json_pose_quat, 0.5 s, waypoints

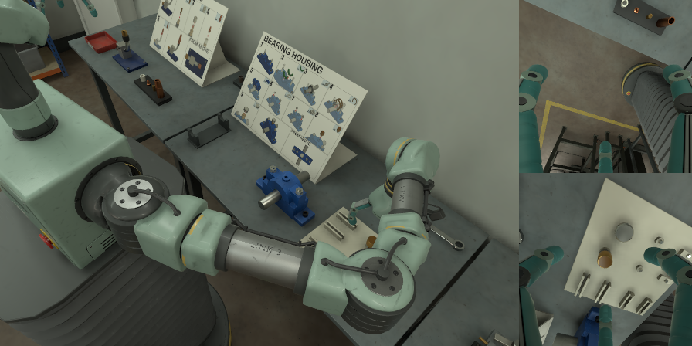R 434 -509 89, 0 1 -100, -96 29 0, 106, tips 0 -64 146, 52 30 147, -52 30 146. L 379 554 325, 0 0 -100, 65 -76 0, 142, tips 0 82 147, 71 -41 147, -71 -41 147. Base. Camera -93 -565 792, 52 41 -75, 62 -78 0
{"right": {"position": [0.434, -0.509, 0.089], "rotation": [0.002, -0.597, 0.802, 0.002], "gripper": 0.106, "thumb": [0.000, -0.064, 0.146], "index": [0.052, 0.030, 0.147], "middle": [-0.052, 0.030, 0.146]}, "left": {"position": [0.379, 0.554, 0.325], "rotation": [0.001, 0.938, 0.346, -0.001], "gripper": 0.142, "thumb": [0.000, 0.082, 0.147], "index": [0.071, -0.041, 0.147], "middle": [-0.071, -0.041, 0.147]}, "base": [0.000, 0.000, 0.000]}

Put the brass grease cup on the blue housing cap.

{"right": {"position": [0.435, -0.507, 0.083], "gripper": 0.069, "thumb": [0.000, -0.049, 0.146], "index": [0.032, 0.018, 0.147], "middle": [-0.033, 0.019, 0.147]}}
